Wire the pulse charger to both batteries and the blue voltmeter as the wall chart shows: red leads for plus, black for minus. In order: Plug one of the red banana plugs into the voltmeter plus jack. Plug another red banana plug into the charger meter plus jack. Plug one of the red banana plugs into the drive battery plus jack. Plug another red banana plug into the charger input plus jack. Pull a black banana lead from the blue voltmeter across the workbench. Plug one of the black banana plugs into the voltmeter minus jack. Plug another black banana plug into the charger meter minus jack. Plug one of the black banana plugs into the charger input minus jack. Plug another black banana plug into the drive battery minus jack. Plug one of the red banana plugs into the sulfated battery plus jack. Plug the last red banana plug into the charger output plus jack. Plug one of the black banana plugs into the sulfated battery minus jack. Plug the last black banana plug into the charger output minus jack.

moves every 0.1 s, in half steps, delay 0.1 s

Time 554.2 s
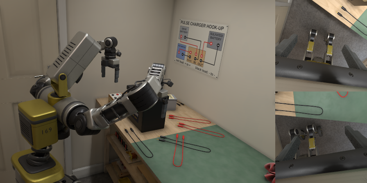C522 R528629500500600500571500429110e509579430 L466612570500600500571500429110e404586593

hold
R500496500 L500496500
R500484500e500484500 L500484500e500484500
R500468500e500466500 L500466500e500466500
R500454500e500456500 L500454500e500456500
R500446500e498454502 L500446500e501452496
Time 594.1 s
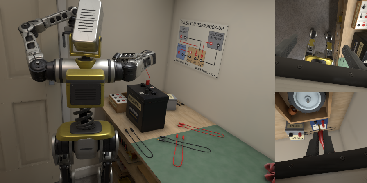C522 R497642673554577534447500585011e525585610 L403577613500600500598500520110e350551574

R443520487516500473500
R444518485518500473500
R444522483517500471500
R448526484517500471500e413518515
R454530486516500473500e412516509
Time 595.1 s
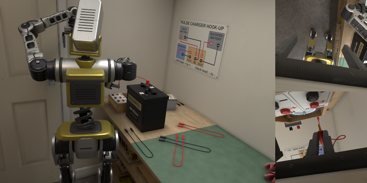C522 R474660666581532549448500585011e485602616 L403577613500600500598500520110e350551575

R498526500
R500508500
R500500500
hold
hold
hold
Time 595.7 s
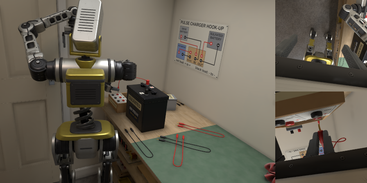C522 R474663666580533550447500585011e484604615 L403577613500600500598500520110e350551574

R500506500
R498512500
R498516500
R500516500
R500514500
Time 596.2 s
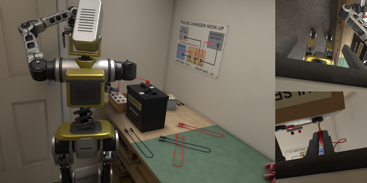C522 R473666666581532550447500585011e482606615 L403577613500600500598500520110e350551575

R500514500
hold
hold
R502506500
R502500500
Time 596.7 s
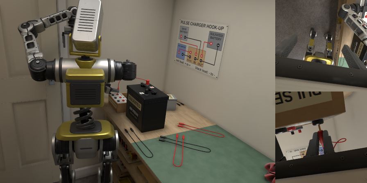C522 R473666666581531550448500585011e482607614 L403577613500600500598500520110e350551575

R500498498
R498498498
R497500497
R496504499
R500508500
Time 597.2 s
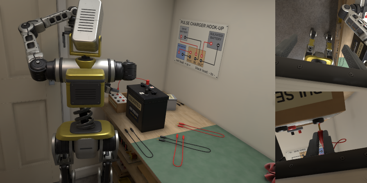C522 R473666666580533550447500585011e483606615 L403577613500600500598500520110e350551575

R500508500
hold
hold
hold
R500508500
R500516500
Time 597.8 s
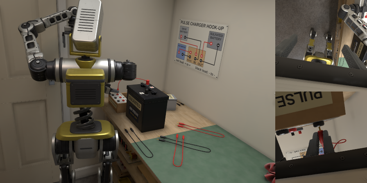C522 R473667666580532550447500585011e482607615 L403577613500600500598500520110e350551575

R500520500
R500520498
R500524498
R502526500
R502520500
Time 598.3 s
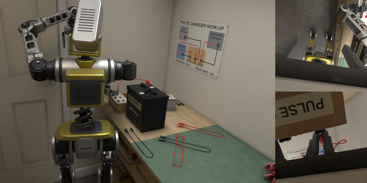C522 R473670666581530550448500585011e480610613 L403577613500600500598500520110e350551575

hold
hold
R502516500
R502510500
R502504500
R502498500
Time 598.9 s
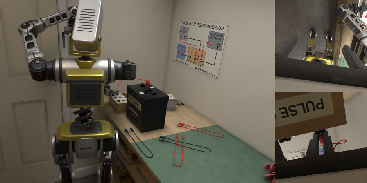C522 R473670666581531550448500585011e480610613 L403577613500600500598500520110e350551575

hold
hold
hold
R502498500500502500519
hold
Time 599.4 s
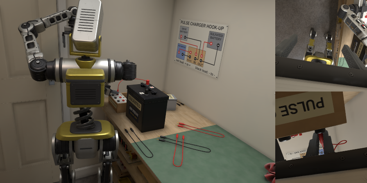C522 R473670666580533550447500585011e481609614 L403577613500600500598500520110e350551574

R500498500500500500500
hold
hold
hold
R474498486
R453492473500498500500
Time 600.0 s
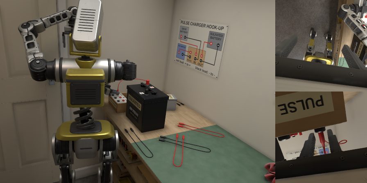C522 R471669665581532549448500585030e480609614 L403577613500600500598500520110e350551575

R453482471498492502500
R470470477495488503500
R487458485492482506500
R496448491490476508500
R501436494488472509500e560424516
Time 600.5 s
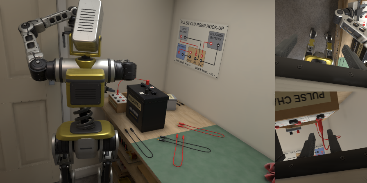C522 R464662659573537557438502578030e481603615 L403577613500600500598500520110e350551575

R504428493488472509500
R506422491488472509500
R506420491488472509500
R507420489488472509500
R507422487488472509500
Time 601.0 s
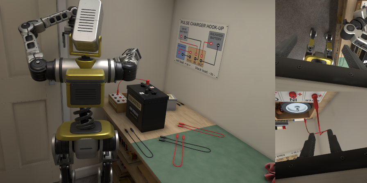C522 R465641657552551569419503558030e499583617 L403577613500600500598500520110e350551574

R507426485488472509500
R509432486488474508500
R511442486488474508500e570460464
R512454484488474509500
R521462480486480507500
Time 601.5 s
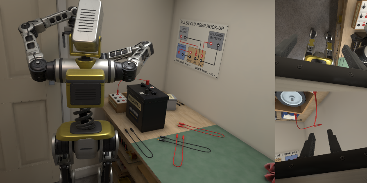C522 R467623653528562573406501535030e519570610 L403577613500600500598500520110e350551574

R533466479485488505500
R551472481483490502500
R565474484483490502500
R579474485483490502500
R587474485483492502500e583520424
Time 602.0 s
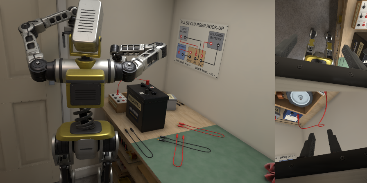C522 R480615648517573566403501523030e539568597 L403577613500600500598500520110e350551574

R594476484483492504500
R598476483483490502500
R602478482483490502500
R605482479483490502500
R604484476483490502500
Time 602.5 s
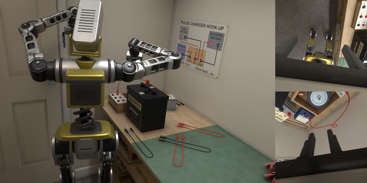C522 R506608643509583555401501514030e558578576 L403577613500600500598500520110e350551574

R600486475483490502500
R592492474484490500500
R584496472485490501500
R573500467489488502500
R566504464493484503500
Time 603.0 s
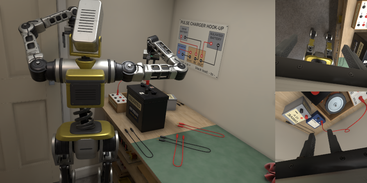C522 R531606636502590543400500504030e565589560 L403577613500600500598500520110e350551574

R560512460500478502500
R559522458506476501500e501562443
R555532455508476502500
R554538453508474502500
R555546449506474501500
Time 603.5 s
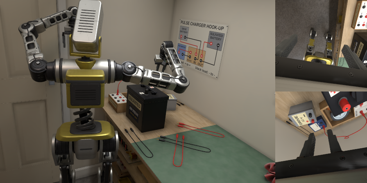C522 R549613623489589545402498481030e565607542 L403577613500600500598500520110e350551574

R555554449508474502500e475562437
R553562448508474502500
R551566448506474501500e474536433
R550570450506476501500
R550570452508476502500
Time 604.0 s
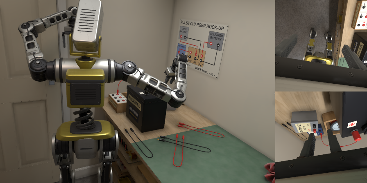C522 R562627611478586546408498460030e560618527 L403577613500600500598500520110e350551574

R549572456508474502500
R546572459508474502500e480520479
R544570467506474501500
R545570473506474501500e495512503
R544570477505476503500
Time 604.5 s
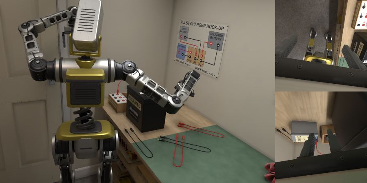C522 R574647600465582545420499439030e554623519 L403577613500600500598500520110e350551575

R543568481505478503500
R544568487503478503500e511498533
R544572494503478503500
R544576498503478503500
R542578497503480503500
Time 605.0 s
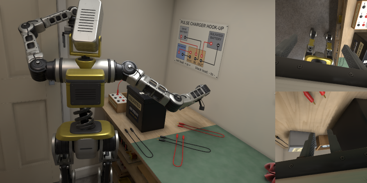C522 R586666596452578540435499424030e557624526 L403577613500600500598500520110e350551574

R533562497504486501500
R525542499502490500500
R513522499
hold
hold
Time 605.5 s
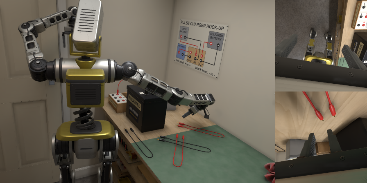C522 R592678596446576536444500417030e560621542 L403577613500600500598500520110e350551574

hold
R497512503
R490524506500502498500
R488534508
R488540508500502500500
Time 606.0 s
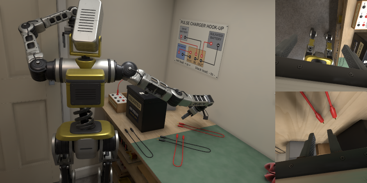C522 R591681597448577537443500418030e560622541 L403577613500600500598500520110e350551574

R492544508500502500500
R492544506
R495536503500502498500
R498524500
R500512500
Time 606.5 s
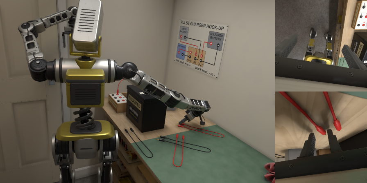C522 R589692598448577538442500419030e558626545 L403577613500600500598500520110e350551574

hold
hold
R500500498
hold
hold
R500500500500500500470
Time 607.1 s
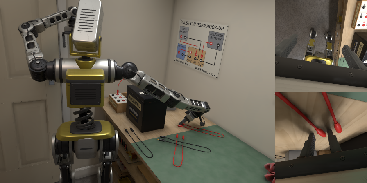C522 R589693598449577538441501419030e557627545 L403577613500600500598500520110e350551574

hold
hold
hold
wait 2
R500474500e502500484
R500446500
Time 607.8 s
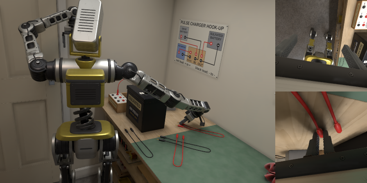C522 R589693598449577538442501419012e557627545 L403577613500600500598500520110e350551574

R502438500496506499500
R500444500492512500500
R500458502489520502500
R502470502485528501500
R501476504484530498500
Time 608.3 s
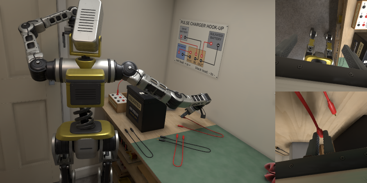C522 R589679598452579538435497424012e558624535 L403577613500600500598500520110e350551575

R501476504484530498500e495500476
R501480504485530501500
R501482504485530501500
R501484506484530498500
R501484506482530498500
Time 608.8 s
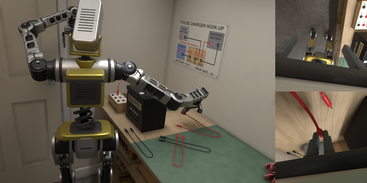C522 R590673599463585538416487447012e558623529 L403577613500600500598500520110e350551575

R500486508484530498500
R498486508484530498500e503496497
R498488508484530500500
R500490508484530500500
R500490508484530498500
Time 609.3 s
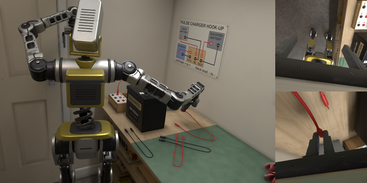C522 R590669601474591532405482475012e559621527 L403577613500600500598500520110e350551574

R498490508484530498500
R496490507484530500500e506492510
R498492510484530500500
R498492510484530498500
R498490510482530498500
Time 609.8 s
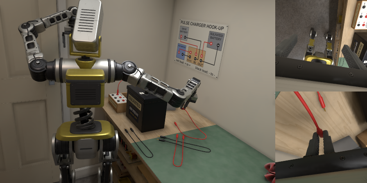C522 R589667604483596524402481505012e560618529 L403577613500600500598500520110e350551574

R496490509482530498500
R496492509484530498500e507488522
R496492509484528500500
R495490511484530500500
R496490509484530498500
